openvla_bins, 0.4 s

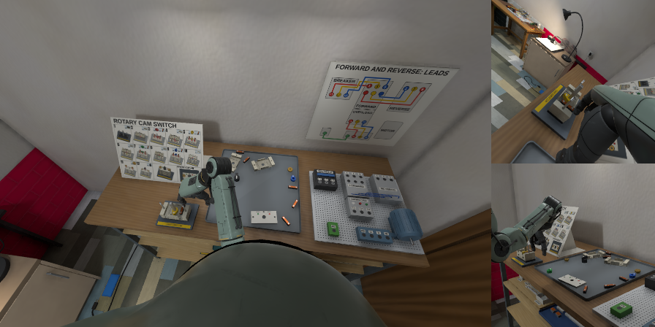R -212 164 852, 1 61 79, -100 -4 4, 54, tips 19 6 149, 19 106 150, 8 52 90, -13 48 80. Base. Camera 833, 0 -61 -79

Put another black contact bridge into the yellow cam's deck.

128 132 125 128 128 128 121 128 128 128 128 128 128 128 128 128 128 128 128 128 128 128
